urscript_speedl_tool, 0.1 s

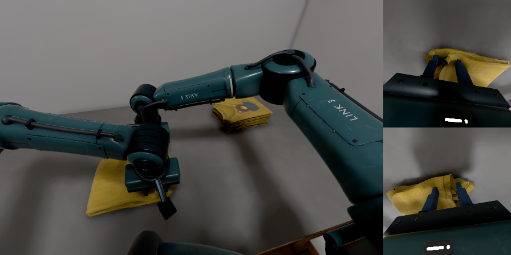R -131 388 334, -10 99 2, 96 9 25, 42. L -96 388 215, -13 97 18, -97 -8 -25, 42. Base. Head -14 39. Camera 1194, 0 63 78, 100 0 0

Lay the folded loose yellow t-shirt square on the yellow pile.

speedl(in_tool([-0.002, 0.001, 0.020, 0.00, 0.00, 0.00]), a=5) # right
rq_move(156) # right
speedl(in_tool([0.003, -0.001, 0.011, 0.00, 0.00, 0.00]), a=5) # left
rq_move(157) # left
set_base([0.000, 0.000, 0.00])
set_head([0.00, 0.00])
